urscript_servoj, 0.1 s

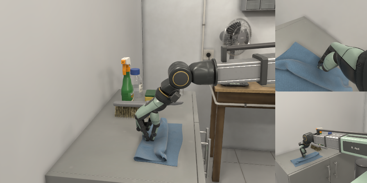R joints -6 86 104 104 -5 -54 10, 747 79 15, -8 1 -100, 100 -4 -8, 0, tips 15 38 124, 17 52 126, 6 43 75, -10 41 66. Torso joints 558. Camera 638 828 412, 18 -94 -30, -98 -18 -3
servoj([-0.1086, 1.5024, 0.104, 0.104, -0.0917, -0.9411, 0.1793])
rq_move(255)
set_thumb([0.015, 0.038, 0.124])
set_index([0.017, 0.052, 0.126])
set_middle([0.006, 0.043, 0.075])
set_ring([-0.010, 0.041, 0.066])
set_torso([0.558])

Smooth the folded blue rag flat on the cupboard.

servoj([-0.1107, 1.5012, 0.101, 0.101, -0.0964, -0.9367, 0.1828])
set_thumb([0.015, 0.037, 0.124])
set_index([0.015, 0.060, 0.124])
set_middle([0.005, 0.043, 0.074])
set_ring([-0.010, 0.041, 0.065])
